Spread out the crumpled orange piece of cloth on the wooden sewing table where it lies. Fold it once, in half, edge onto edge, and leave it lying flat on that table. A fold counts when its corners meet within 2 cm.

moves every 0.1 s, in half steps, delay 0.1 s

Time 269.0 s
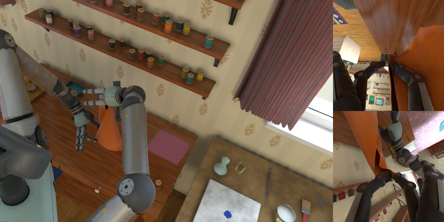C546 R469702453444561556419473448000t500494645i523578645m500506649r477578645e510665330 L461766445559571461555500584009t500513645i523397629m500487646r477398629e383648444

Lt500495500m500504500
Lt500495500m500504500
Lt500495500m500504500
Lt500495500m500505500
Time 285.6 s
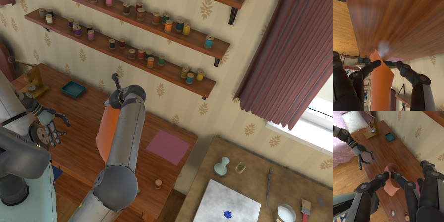C546 R479703448461571559581497558000t500494645i523578645m500506649r477578645e498649325 L419779463574567494508500600034t500527645i523397629m500475647r477398629e364657438

R493500505512524522500
R495502505510526523500
R493500507512524524500
R493500507514524524500
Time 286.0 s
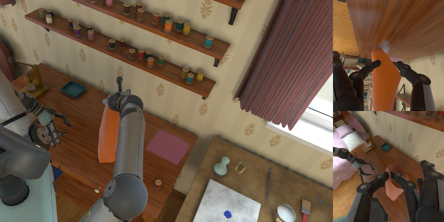C546 R478703451462559571590508542000t500494645i523578645m500506649r477578645e504651320 L419779463574567494508500600034t500527645i523397629m500475647r477398629e364657438

R495500507512524524500
R493500505512522524500
R493500507514522524500e520518499
R493500507516522524500e518520501
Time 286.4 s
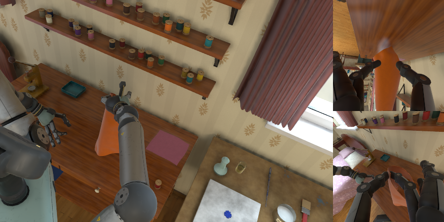C546 R477703453466544583594521527000t500494645i523578645m500506649r477578645e510655318 L419779463574567494508500600034t500527645i523397629m500475647r477398629e364657438

R491502508517520526500e519526507
R491500508517520526500e520530509
R493500507517520526500
R493502507517518526500
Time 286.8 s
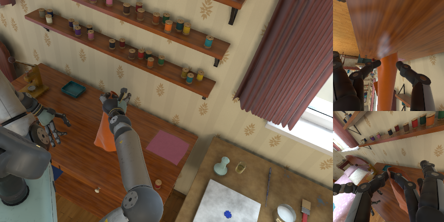C546 R476703456473527592592537516000t500494645i523578645m500506649r477578645e514660318 L419779463574567494508500600034t500527645i523397629m500475647r477398629e364657438

R492502510519518525500
R492500510521518525500
R492500510521516525500
R492500510520516523500
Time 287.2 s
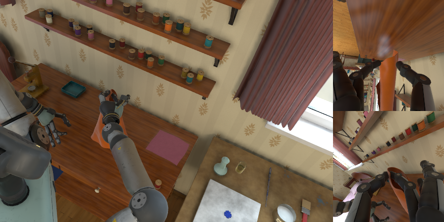C546 R475703459482509598585552510000t500494645i523578645m500506649r477578645e519668322 L419779463574567494508500600034t500527645i523397629m500475647r477398629e364657438

R493500505515514518500
R494500503513510514500
hold
hold
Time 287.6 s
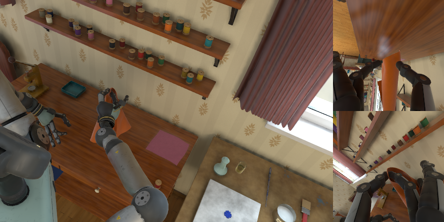C546 R474704461491497600579561509000t500494645i523578645m500506649r477578645e520677327 L419779463574567494508500600034t500527645i523397629m500475647r477398629e364657438

hold
R497498496500500502500
hold
hold
